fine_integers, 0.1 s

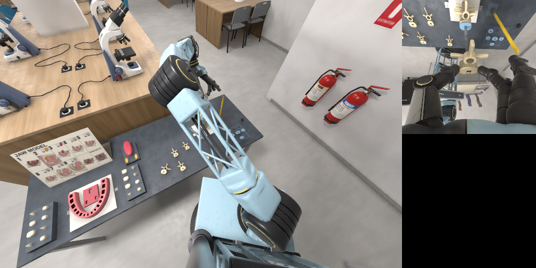R 687 307 408, -32 -38 -87, 66 -75 9, 39, tips 0 -33 175, 30 95 177, 0 30 177, -30 99 175. Camera 9 215 997, 54 9 -84, 16 -99 0
68678,30695,40825,26395,9585,-6458,3906,0,-3253,17535,3034,9470,17653,0,2983,17750,-3034,9928,17493

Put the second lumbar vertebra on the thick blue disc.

68706,30632,39900,26396,9586,-6451,2406,0,-1905,17154,3034,9433,17669,0,1142,17151,-3034,9912,17503
